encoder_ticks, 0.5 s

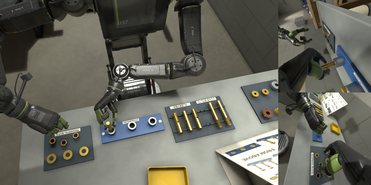R joints 48 83 -51 100 113 -63 -52, 416 -376 123, 0 0 -100, 50 87 0, 34, tips 15 13 124, 15 80 126, 6 43 74, -10 40 66, -21 39 60. L joints 58 -1 -96 98 -13 -68 8, 451 -189 84, 91 8 -40, -9 100 -1, 12, tips 16 -28 124, 16 -65 125, 7 -45 64, -10 -42 57, -22 -41 51. Torso joints 439. Base. Camera 693 -129 786, -46 12 -88, 23 97 1
2596,2993,1467,3191,3335,1333,1462,34,15,13,124,15,80,126,6,43,74,-10,40,66,-21,39,60,2707,2038,957,3167,1902,1279,2137,12,16,-28,124,16,-65,125,7,-45,64,-10,-42,57,-22,-41,51,439,0,0,2048

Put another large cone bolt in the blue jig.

2596,2993,1467,3191,3335,1333,1462,34,15,13,124,15,81,125,6,43,74,-10,40,66,-21,39,60,2703,2038,957,3193,1904,1253,2131,14,16,-26,124,16,-67,125,7,-44,70,-10,-40,63,-21,-40,59,439,0,0,2048
